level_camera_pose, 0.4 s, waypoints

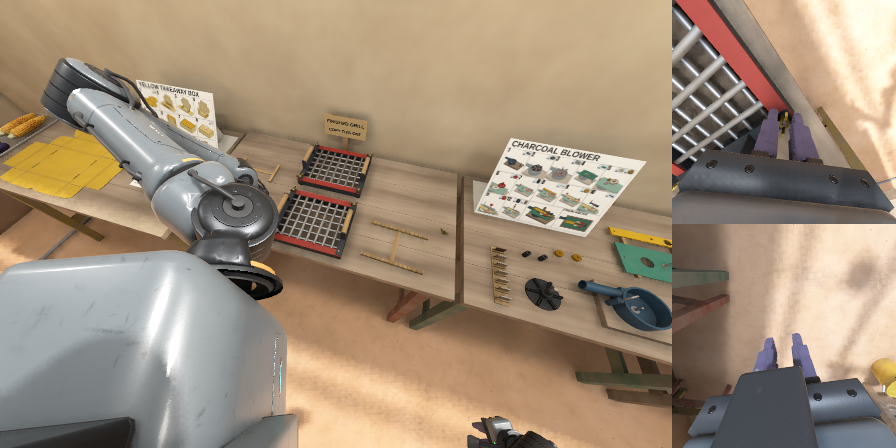R 404 836 -164, 0 100 0, 9 0 -100, 24. L -248 730 422, 0 100 0, -89 0 -46, 19. Base. Head 85 58. Camera 1607, 0 85 53, 100 0 0
R601709209500600500509500400024 L438682356500600500411500454019 B500500500 E500500

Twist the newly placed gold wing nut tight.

L438682356500600500407500463000
